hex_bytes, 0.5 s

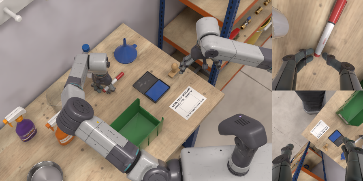R 222 1324 856, 0 100 0, -100 0 -5, 126, tips 0 -75 146, 12 74 147, -12 74 147. L -184 1611 923, 0 100 0, 92 0 -38, 22, tips 0 20 145, 12 -19 147, -12 -19 147. Camera 2529, -2 87 50, 100 2 0

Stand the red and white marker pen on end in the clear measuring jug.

800800800800800800000800800800800800800800800800800800800800800800E588007C980C800843804800843804
